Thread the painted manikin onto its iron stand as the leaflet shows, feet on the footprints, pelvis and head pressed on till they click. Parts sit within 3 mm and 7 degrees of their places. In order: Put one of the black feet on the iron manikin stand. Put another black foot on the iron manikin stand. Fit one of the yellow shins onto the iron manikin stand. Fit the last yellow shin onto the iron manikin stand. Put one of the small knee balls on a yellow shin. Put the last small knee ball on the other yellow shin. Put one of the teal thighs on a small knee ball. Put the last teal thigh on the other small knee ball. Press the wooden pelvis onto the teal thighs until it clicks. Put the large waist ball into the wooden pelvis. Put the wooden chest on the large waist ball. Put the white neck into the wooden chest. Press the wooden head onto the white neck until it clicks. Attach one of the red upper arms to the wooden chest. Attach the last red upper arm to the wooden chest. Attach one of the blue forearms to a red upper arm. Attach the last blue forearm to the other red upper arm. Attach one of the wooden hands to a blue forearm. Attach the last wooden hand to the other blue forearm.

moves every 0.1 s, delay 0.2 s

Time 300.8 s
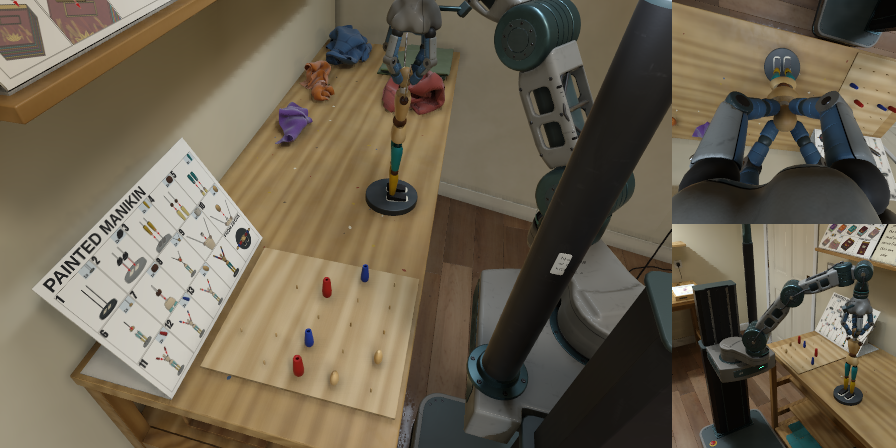C543 R539600481497600497425496434026t500480656i522500657m500525657r478500657e580560427

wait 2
R500501500
R500503500
R500504499
R500504499
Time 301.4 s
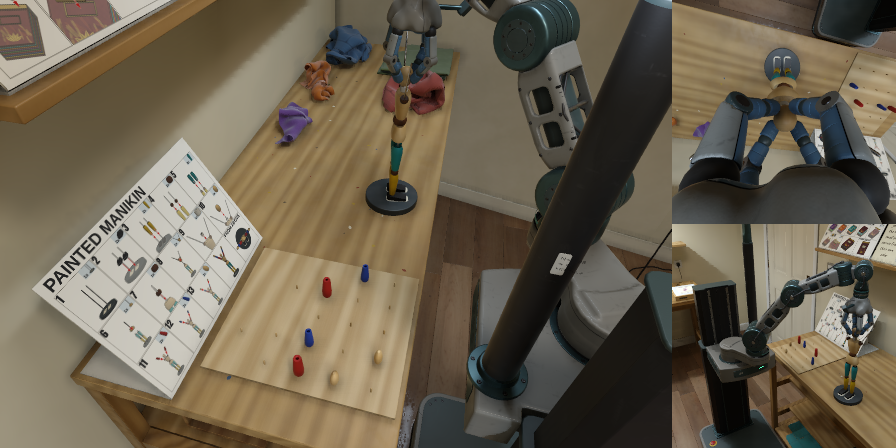C543 R539600481497600497425496434026t500480656i522500657m500525657r478500657e579560427

R500504500
R500503500
R500502500
R500502500
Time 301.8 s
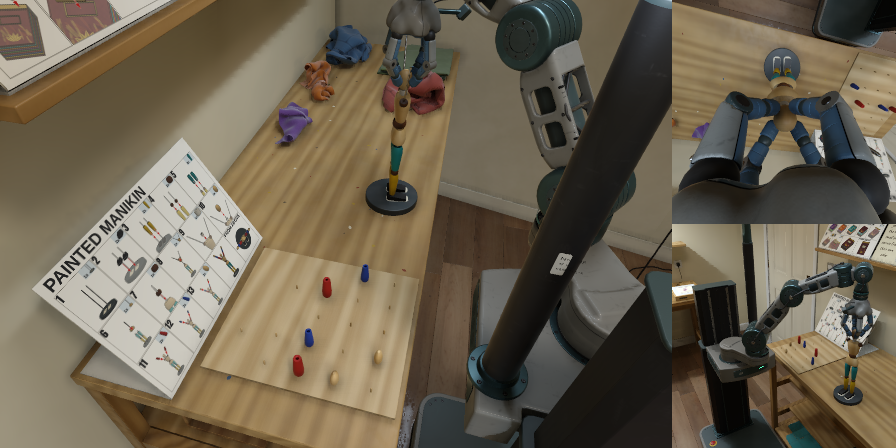C543 R539602481497600497425496434026t500480656i522500657m500525657r478500657e580560427

R501502500
R501502500
hold
R500502500
